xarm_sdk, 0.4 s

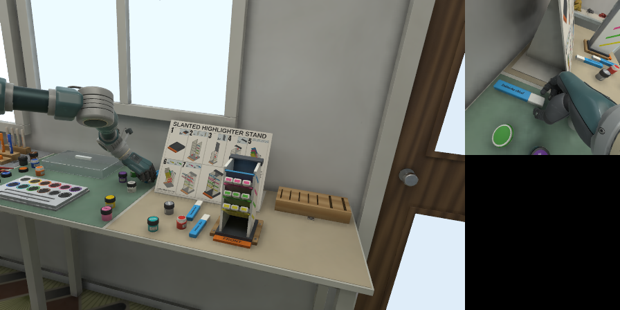R 624 -389 20, 38 0 -92, -1 -100 0, 22, tips 15 21 124, 15 73 125, 6 43 74, -10 41 66, -22 39 59. Base. Camera -439 -967 542, 93 19 -32, 23 -97 8
arm.set_servo_cartesian([623.8, -389.2, 20.4, -179.9, -22.3, -0.3])
arm.set_gripper_position(192)
arm.move_thumb(14.8, 21.3, 124.1)
arm.move_index(15.3, 72.7, 125.5)
arm.move_middle(5.8, 43.3, 74.2)
arm.move_ring(-10.2, 40.5, 66.3)
arm.move_little(-21.6, 39.2, 59.3)
base.move(0.0, 0.0, 0.0)

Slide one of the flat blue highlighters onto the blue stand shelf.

arm.set_servo_cartesian([623.3, -388.7, 14.8, -180.0, -22.4, -0.3])
arm.set_gripper_position(143)
arm.move_thumb(15.0, 26.3, 124.1)
arm.move_index(15.3, 67.7, 125.5)
arm.move_middle(5.7, 43.3, 74.3)
arm.move_ring(-10.2, 40.4, 65.5)
arm.move_little(-21.1, 39.3, 58.9)
